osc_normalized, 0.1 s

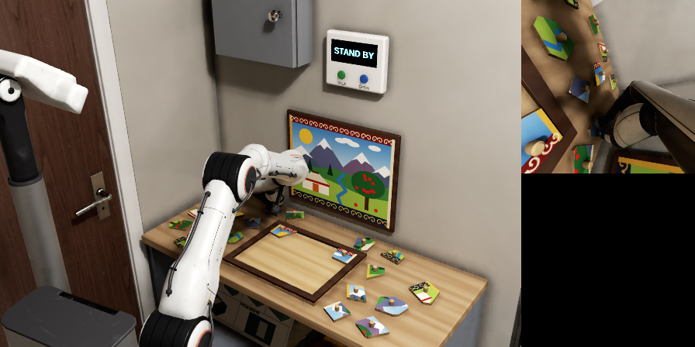R 854 198 30, 57 0 -82, 6 100 4, 0, tips 21 51 177, 23 80 178, 9 63 97, -14 57 87, -30 57 78. Base. Camera -583 -567 952, 78 44 -45, 47 -88 -5

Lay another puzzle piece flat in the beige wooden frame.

[0.001, -0.001, 0.036, 0.000, 0.000, 0.000, 1.00, -0.003, -0.007, 0.000, 0.000, 0.000, 0.000, 0.000, 0.000, 0.000, -0.003, 0.007, -0.005, 0.000, 0.000, 0.000, 0.000, 0.000, 0.000]
